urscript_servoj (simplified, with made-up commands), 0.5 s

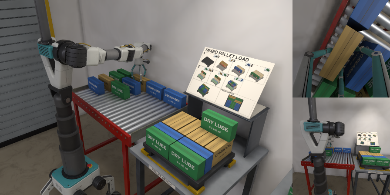R joints 79 2 -79 27 -105 83 33, 719 -12 896, 2 0 -100, -99 15 -2, 77, tips 0 -40 204, 41 24 200, -41 24 200. Torso joints 422. Base. Camera -629 -1253 1674, 67 58 -46, 65 -76 0
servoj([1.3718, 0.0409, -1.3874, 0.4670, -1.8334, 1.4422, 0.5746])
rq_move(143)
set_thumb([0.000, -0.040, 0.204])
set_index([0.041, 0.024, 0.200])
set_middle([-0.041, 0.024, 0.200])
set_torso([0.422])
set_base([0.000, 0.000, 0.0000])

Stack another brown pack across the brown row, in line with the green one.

servoj([1.4593, 0.0839, -1.3747, 0.5645, -1.8052, 1.5492, 0.6221])
rq_move(165)
set_thumb([0.000, -0.031, 0.203])
set_index([0.038, 0.016, 0.199])
set_middle([-0.038, 0.014, 0.200])
